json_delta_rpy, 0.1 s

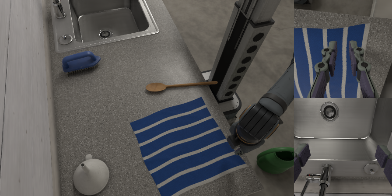R 641 -216 160, 0 0 -100, 0 100 0, 106. L 351 640 83, -16 -9 -98, -12 99 -7, 21. Camera 692 818 765, -15 -53 -84, -96 28 0

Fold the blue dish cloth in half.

{"left": {"position": {"x": -6.6, "y": 9.5, "z": -2.9}, "rotation": {"roll": 0.6, "pitch": 0.3, "yaw": 0.0}}}
